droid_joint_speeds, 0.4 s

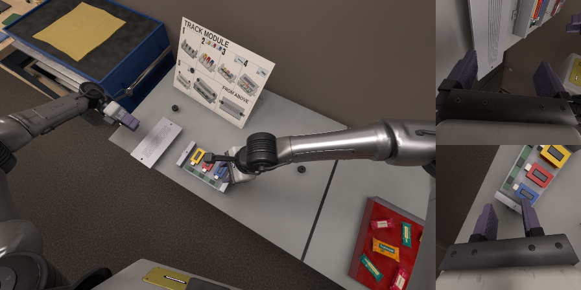R joints 96 22 -117 123 -92 42 -18, 334 14 175, -18 39 -90, 90 43 1, 40. L joints 56 67 -83 74 -38 82 -29, 440 414 109, -22 -82 -53, -18 -49 85, 90. Torso joints 438. Base. Head 14 69. Camera 214 14 711, 35 9 -93, 25 -97 0

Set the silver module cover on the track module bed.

[-0.07, 0.55, -0.01, 0.44, -0.98, 0.25, 1.68, 0.58, -0.05, -0.26, 0.00, -0.45, 0.12, 0.34, -0.13, 0.04, 0.000, 0.000, 0.000, 0.000, 0.00, 0.00]
